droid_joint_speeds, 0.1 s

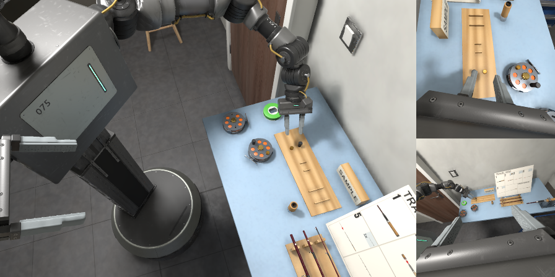R joints 131 55 -59 144 -69 21 -22, 366 -159 630, 54 61 -58, 75 -66 -1, 110. L joints 64 57 -88 74 -40 16 -134, 584 401 89, 31 -49 -81, -87 -49 -4, 37. Torso joints 913. Base. Camera 643 -173 999, -31 39 -87, 87 49 -9

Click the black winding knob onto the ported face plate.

[0.01, 0.00, 0.01, 0.01, 0.00, 0.01, 0.02, 0.00, -0.22, -0.17, 0.11, -0.41, 0.27, 0.19, 0.12, 0.66, 0.000, 0.000, 0.000, 0.00]
